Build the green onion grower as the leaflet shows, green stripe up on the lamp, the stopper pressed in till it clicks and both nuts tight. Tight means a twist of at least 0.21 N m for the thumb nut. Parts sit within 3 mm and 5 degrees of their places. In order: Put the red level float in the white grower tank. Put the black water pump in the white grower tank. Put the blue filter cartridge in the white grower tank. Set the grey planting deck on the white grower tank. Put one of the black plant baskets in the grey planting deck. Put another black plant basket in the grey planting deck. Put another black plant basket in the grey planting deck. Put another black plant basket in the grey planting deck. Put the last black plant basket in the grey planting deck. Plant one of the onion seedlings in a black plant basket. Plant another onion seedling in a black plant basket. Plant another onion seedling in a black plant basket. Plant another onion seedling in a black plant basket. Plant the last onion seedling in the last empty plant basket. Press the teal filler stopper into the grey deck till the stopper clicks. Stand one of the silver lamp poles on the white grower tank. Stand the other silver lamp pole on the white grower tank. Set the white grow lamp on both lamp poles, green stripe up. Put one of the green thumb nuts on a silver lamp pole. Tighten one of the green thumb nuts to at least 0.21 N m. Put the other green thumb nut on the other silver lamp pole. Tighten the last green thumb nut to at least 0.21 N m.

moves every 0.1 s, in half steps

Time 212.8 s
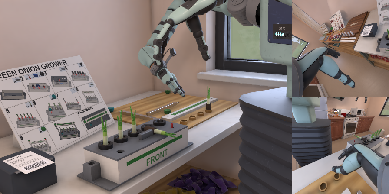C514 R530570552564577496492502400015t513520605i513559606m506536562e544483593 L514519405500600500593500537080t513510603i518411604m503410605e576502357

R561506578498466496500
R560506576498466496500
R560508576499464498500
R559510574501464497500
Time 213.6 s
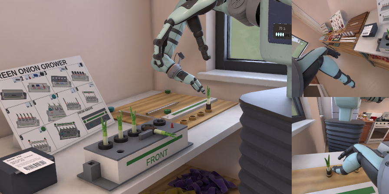C514 R550576580563575522534499406015t513520605i513559606m506536562e548483594 L514518405500600500593500537080t513510603i518411604m503410605e576502357

R506510504
hold
hold
R504496498
hold
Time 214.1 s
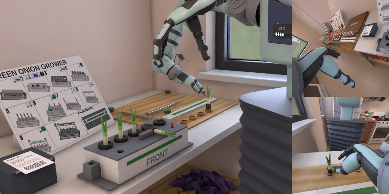C514 R551577580562575523536500407015t513520605i513559606m506536562e547484594 L514519405500600500593500537080t513510603i518411604m503410605e576502357

hold
R502474499
R500452496500496500500
R493456475500484500500
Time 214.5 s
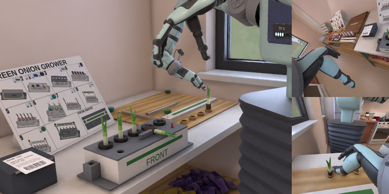C514 R550571579561575525539500408015t513520605i513559606m506536562e549480594 L514518405500600500593500537080t513510603i518411604m503410605e576502357

R486468449501472497500
R481480436500466496500
R475488433501466497500
R474492431501466497500
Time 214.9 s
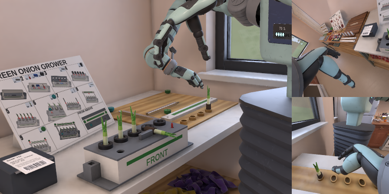C514 R544568566554574541561499421015t513520605i513559606m506536562e545483593 L514519405500600500593500537080t513510603i518411604m503410605e576502357

R476492430501464497500
R476492430502464499500e444538468
R477494429502466499500
R477494429502466499500
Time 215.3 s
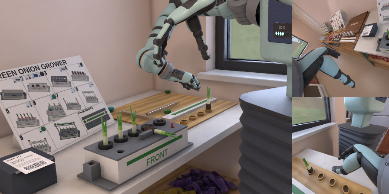C514 R538567551542572555580499440015t513520605i513559606m506536562e533492586 L514518405500600500593500537080t513510603i518411604m503410605e576502357

R478496431502464499500
R476496432502464499500
R476496430502466499500
R477494429502466499500
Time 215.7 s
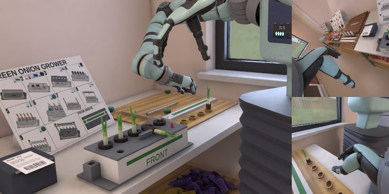C514 R531566536526571566593499464015t513520605i513559606m506536562e520500573 L513519405500600500593500537080t513510603i518411604m503410605e576502357

R478492431502464499500
R478492431502464499500
R476494430502466499500
R476494430503466501500
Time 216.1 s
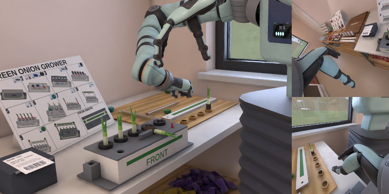C514 R524566521507569572600499491015t513520605i513559606m506536562e509503554 L514519405500600500593500537080t513510603i518411604m503410605e576502357

R476496432503464501500
R477496434503464501500
R479492433503464501500
R479492433501464502500
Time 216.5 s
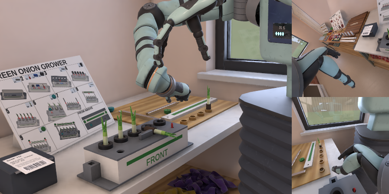C514 R518565505487567573598499519015t513520605i513559606m506536562e503502531 L514519405500600500593500537080t513510603i518411604m503410605e576502357

R477492434501464502500
R475492434501464502500
R475494434501464502500
R478498435501466502500
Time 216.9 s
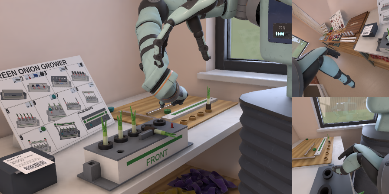C514 R511564490467566567590499544015t513520605i513559606m506536562e505497510 L514519405500600500593500537080t513510603i518411604m503410605e576502357

R480502439501466502500
R481506447501466502500
R486512458501470502500
R491516475501480502500
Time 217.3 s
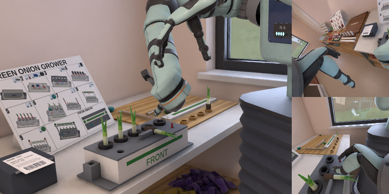C514 R507566479452565559577499564015t513520605i513559606m506536562e510495493 L514519405500600500593500537080t513510603i518411604m503410605e576502357

R498516490498488501500
R500510500498494501500
hold
hold
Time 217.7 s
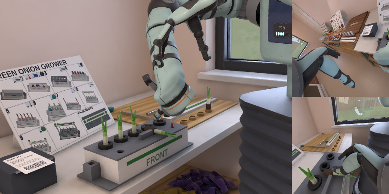C514 R506569478450565557575499566015t513520605i513559606m506536562e511497491 L514519405500600500593500537080t513510603i518411604m503410605e576502357

R503498501
hold
R503502501497494497500
R501508502495488493500
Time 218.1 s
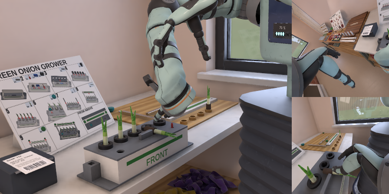C514 R506569478449567555573499569015t513520605i513559606m506536562e511497491 L514519405500600500593500537080t513510603i518411604m503410605e576502357

R500516500492484492500
R499522498490480491500
R499526498492482492500
R500530500495488493500
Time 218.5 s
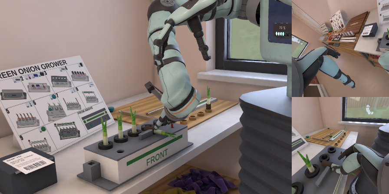C514 R506575477447572544563499578015t513520605i513559606m506536562e511499492 L514519405500600500593500537080t513510603i518411604m503410605e576502357

R501528502
R501520502
R501510502
hold
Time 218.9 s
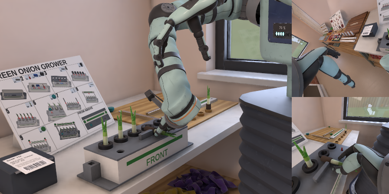C514 R505580477447573543562499578015t513520605i513559606m506536562e512503491 L514519405500600500593500537080t513510603i518411604m503410605e576502357

hold
Rt500504500i500496500
Rt500506500i500494500
Ri500493500
Rt500505500i501493500
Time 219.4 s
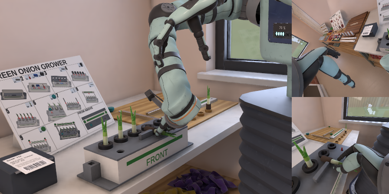C514 R505580477447573543562499578007t513525605i513553606m506536562e512503491 L514519405500600500593500537080t513510603i518411604m503410605e576502357

Rt500505500i501493500
Rt500505500i501493500
Rt500505500i501493500
Rt500504499i500495498
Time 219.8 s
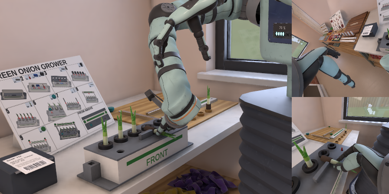C514 R506580477447573543562499578002t513528605i514549607m506536562e512503492 L514519405500600500593500537080t513510603i518411604m503410605e576502357

Rt500508497i501491496m500500498
Rt501512495i502488494m500500497
Ri502489496
Rm500500497
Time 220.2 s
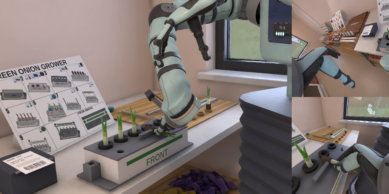C514 R505580477447573543562499578001t513529604i513548605m506536560e512503492 L514519405500600500593500537080t513510603i518411604m503410605e576502357

Rm500500497
Rt501510497
hold
Rm500500497
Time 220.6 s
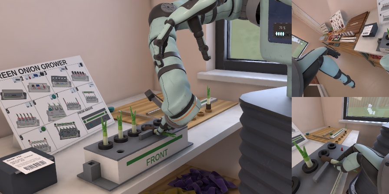C514 R505580477447573543562499578001t513529604i513548606m506536557e512503492 L514519405500600500593500537080t513510603i518411604m503410605e576502357

hold
R502498504
R502498505m500501498
hold
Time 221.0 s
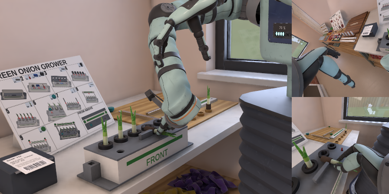C514 R506580477447573543562499578001t513529604i514548606m506537554e512503492 L514519405500600500593500537080t513510603i518411604m503410605e576502357

hold
hold
R501476502497500499500
R502456504496504495500e486472522
R500454504490512487500
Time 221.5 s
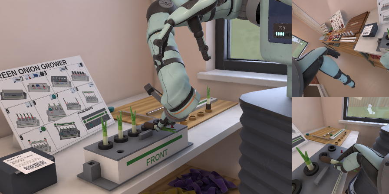C514 R506575477449575542563500578001t513529604i514548606m506537553e510499494 L514519405500600500593500537080t513510603i518411604m503410605e576502357

R497460503483518481500
R497462503480520480500
R498464505480520478500
R497466508478520479500
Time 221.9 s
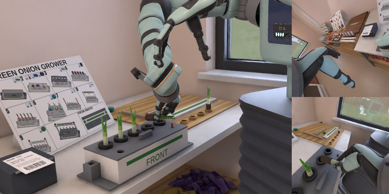C514 R505567477467587536573500568001t513529604i514548606m506537553e506495505 L514519405500600500593500537080t513510603i518411604m503410605e576502357

R495470509479522481500
R493474510477522482500
R492480512477520482500
R493484514475520483500
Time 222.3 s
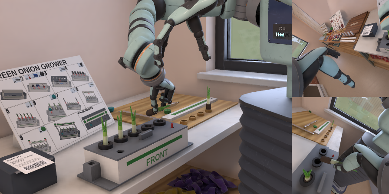C514 R504562479485596523583500555001t513529604i514548606m506537553e503494518 L514519405500600500593500537080t513510603i518411604m503410605e576502357

R492486517473522484500
R491488519474522485500
R492492521475520487500
R490494522473520488500
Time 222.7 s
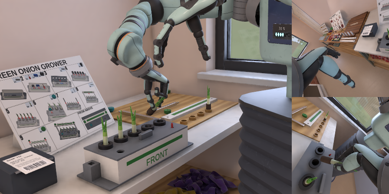C514 R502561482498600504591500541001t513529604i514548606m506537553e503496533 L514519405500600500593500537080t513510603i518411604m503410605e576502357

R489494520471520489500
R489496520472520491500
R489496520472520491500
R491496519470520491500
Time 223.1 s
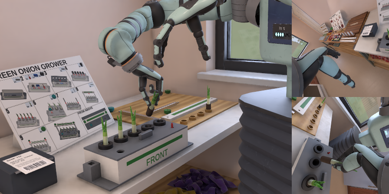C514 R500560486505598482596500526001t513529604i514548606m506537553e506500547 L514519405500600500593500537080t513510603i518411604m503410605e576502357

R492496521471522493500
R492498521472522495500
R492498521470520496500
R494500520471520498500
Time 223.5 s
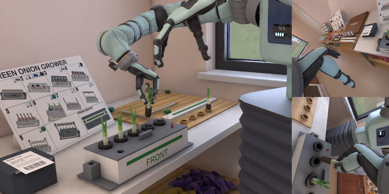C514 R498560490504591460599500510001t513529604i514548606m506537553e512503560 L514519405500600500593500537080t513510603i518411604m503410605e576502357

R496502519469520499500
R497506517469520499500
R498510514470522500500
R498514510473520503500
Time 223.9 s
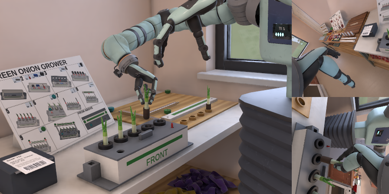C514 R496562493497579439600500494001t513529604i514548606m506537553e519507571 L514519405500600500593500537080t513510603i518411604m503410605e576502357

R499514507477516503500
R503512503483512501500
R504508500489508500500
R504502498495504502500
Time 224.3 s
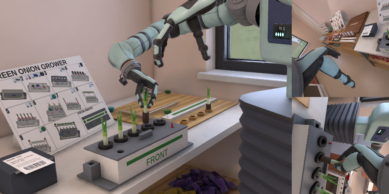C514 R495565494489571430599500485001t513529604i514548606m506537553e523511576 L514518405500600500593500537080t513510603i518411604m503410605e576502357

hold
hold
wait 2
R504498498
R505498498
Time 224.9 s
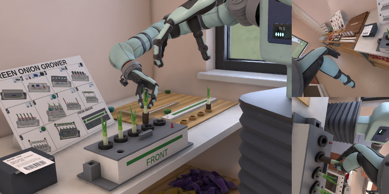C514 R496565493488570430599500484001t513529604i514548606m506537553e524511576 L514519405500600500593500537080t513510603i518411604m503410605e576502357

hold
hold
hold
R503496497498500496500
R505498496495500493500
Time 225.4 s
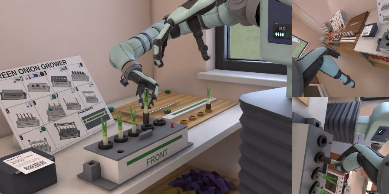C514 R496565493489570429599499484001t513529604i514548606m506537553e524511576 L514519405500600500593500537080t513510603i518411604m503410605e576502357

R505502496
R504504498
R504504498
R504506498
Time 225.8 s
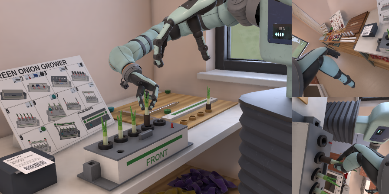C514 R496566492490569428599497484001t513529604i514548606m506537553e524513575 L514519405500600500593500537080t513510603i518411604m503410605e576502357

R502510499
R502512499
hold
R503500501
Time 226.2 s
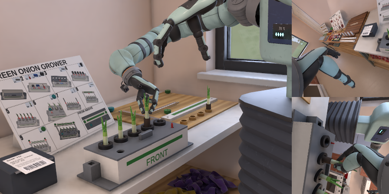C514 R496569492490569428599497484001t513529604i514548606m506537553e524514575 L514519405500600500593500537080t513510603i518411604m503410605e576502357

hold
hold
R504514498
R504530498
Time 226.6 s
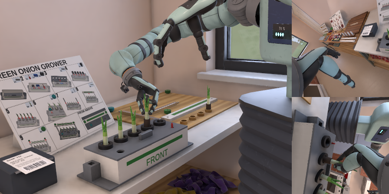C514 R496571493490569428599497484001t513529604i514548606m506537553e524515574 L514518405500600500593500537080t513510603i518411604m503410605e576502357

R502528499
R502522499t501508498i501491497
Rt500503499i500497499
Rt500499500i500501500
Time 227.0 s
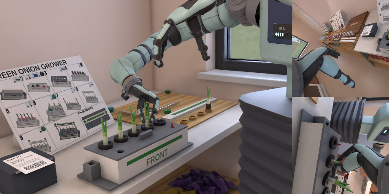C514 R496576492490569428599497484002t513528604i513548606m506537553e524518573 L513519405500600500593500537080t513510603i518411604m503410605e576502357

R503498501t500499500
Rt500498500i500502500
Rt501498500i500502500
Rt501494500i500507500m500500501
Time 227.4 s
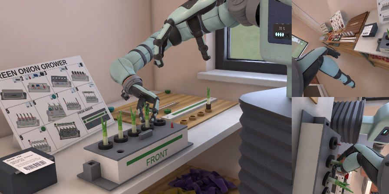C514 R496576493490569428599497484005t513526604i513550606m506537553e524518573 L514519405500600500593500537080t513510603i518411604m503410605e576502357

Rt500494500i499508500m500499504
Rt500497500
Ri500503500m500498504
Rm500500505
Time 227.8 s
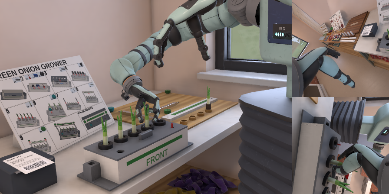C514 R496576493490569428599497484013t513521604i513558606m506536557e524518573 L514519405500600500593500537080t513510603i518411604m503410605e576502357

hold
R503494501
R506480515m499500502
R512462532502500499500
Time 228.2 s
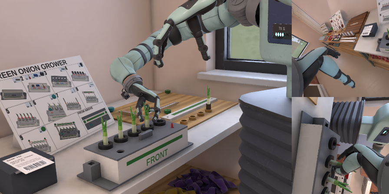C514 R496575494490569428599497484013t513522604i513558606m506536561e524516575 L513519405500600500593500537080t513510603i518411604m503410605e576502357

R519456542510504498500m500500501
R527458547521510497500
R536472552528512494500
R542488556532514493500
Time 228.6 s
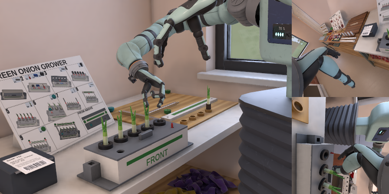C514 R502567505488578439597498477013t513522604i513558606m506536562e530505583 L514518405500600500593500537080t513510603i518411604m503410605e576502357

R545496557533516490500
R547496556533516490500
R547498556532516488500
R546500559532516488500
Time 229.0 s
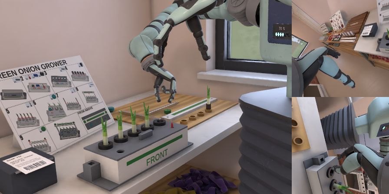C514 R512567519488592462593498464013t513522604i513558606m506536562e536494589 L514519405500600500593500537080t513510603i518411604m503410605e576502357

R545502561531516486500
R545504561530516484500
R544502559530516484500
R545502561530516484500
